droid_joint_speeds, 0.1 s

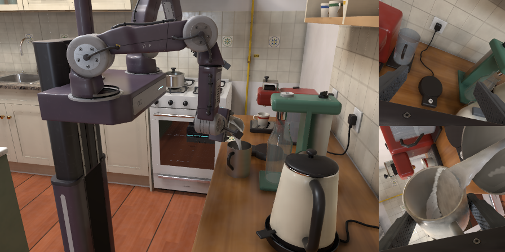R joints -15 73 108 115 71 93, 402 138 158, 16 93 -34, -12 -33 -94, 83. L joints 68 16 144 86 59 40, 365 347 355, 84 -21 -50, -9 -96 26, 110. Torso joints 880. Camera 474 -910 535, -19 92 -34, 98 20 0

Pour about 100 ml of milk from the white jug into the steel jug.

[0.02, 0.08, -0.03, 0.03, 0.14, 0.04, 0.34, 0.00, 0.00, 0.00, 0.00, 0.00, 0.00, 0.00, 0.000]
